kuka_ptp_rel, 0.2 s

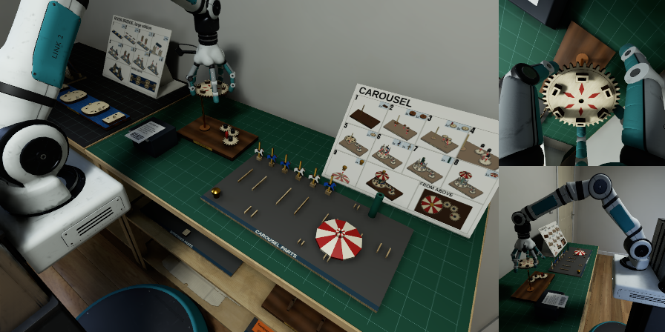R joints -10 34 85 0 62 31, 655 103 190, -1 0 -100, 93 -36 -1, 116, tips 0 -67 147, 89 -29 145, 39 53 147, -39 52 147, -95 -31 143. Torso joints 684. Base. Camera -31 -570 644, 61 45 -65, 60 -80 1

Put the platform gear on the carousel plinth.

PTP_REL {A1 -2.30, A2 -1.01, A3 2.57, A4 0.04, A5 -1.55, A6 2.28}
GRIP(101.6)
